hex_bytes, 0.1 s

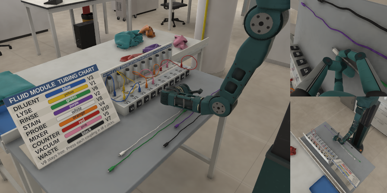R 237 731 1084, 43 76 48, -51 65 -57, 16, tips 0 30 106, 8 5 149, -8 5 149. Base. Camera 1625, 0 54 84, 100 0 0

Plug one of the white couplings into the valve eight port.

800800800800800800FE0800800800800800800800800800800800800
